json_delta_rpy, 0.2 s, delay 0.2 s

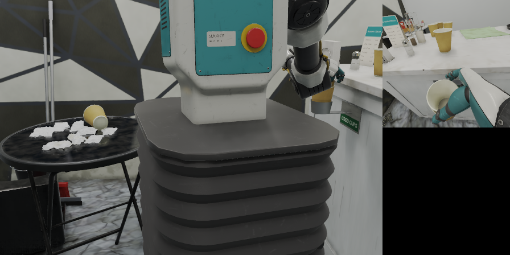R 576 -657 903, 59 -31 -74, -45 -89 1, 96, tips 15 -11 123, 24 103 125, 6 105 126, -10 41 63, -22 40 56. Base. Camera -633 213 1119, 93 -24 -29, -25 -97 -1

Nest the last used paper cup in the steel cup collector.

{"arm": {"position": {"x": -0.5, "y": -0.5, "z": 0.0}, "ring": {"ring_x": 0.0, "ring_y": -0.7, "ring_z": 1.1}, "little": {"little_x": 0.4, "little_y": -0.5, "little_z": 1.3}}}
